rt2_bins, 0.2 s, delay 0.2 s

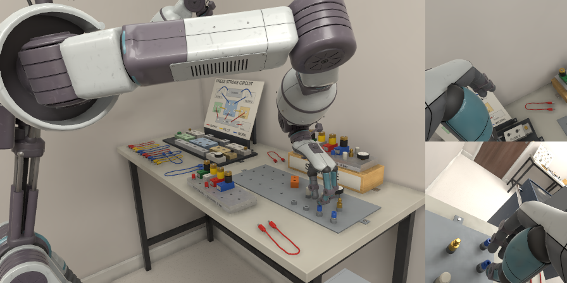R 640 -370 921, -9 -3 -100, -31 -95 6, 17, tips 21 39 153, 33 77 155, 9 77 155. L 752 159 1326, 0 0 -100, -100 0 0, 119, tips 22 14 152, 30 -130 154, 6 -130 154. Camera -125 -869 1372, 58 76 -29, 78 -62 -7

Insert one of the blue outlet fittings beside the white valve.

0 128 128 119 128 128 128 218 128 128 128 128 128 128 128 128 128 128 128 128 128 128 128 0 128 128 128 128 128 128 128 128 128
